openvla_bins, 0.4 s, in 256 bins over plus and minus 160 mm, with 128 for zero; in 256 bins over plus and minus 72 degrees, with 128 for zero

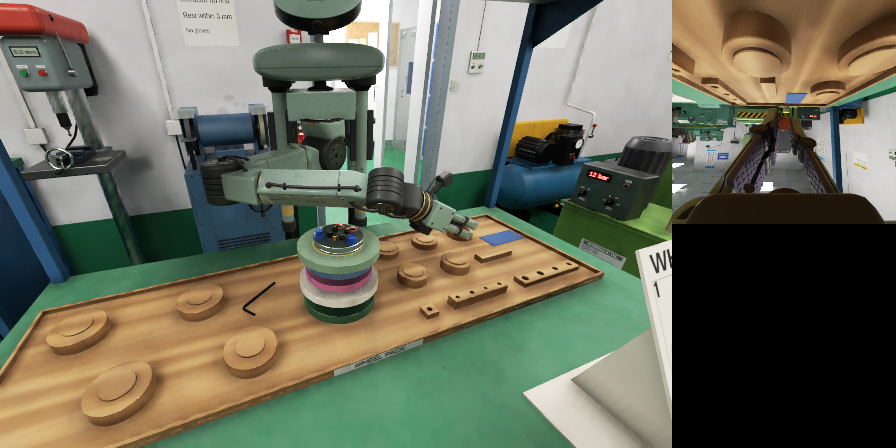R 290 6 690, 81 27 51, -39 -40 83, 14. Base. Camera 418, -1 -89 -45

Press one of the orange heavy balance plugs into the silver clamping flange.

111 151 115 132 181 129 0 128 128 128
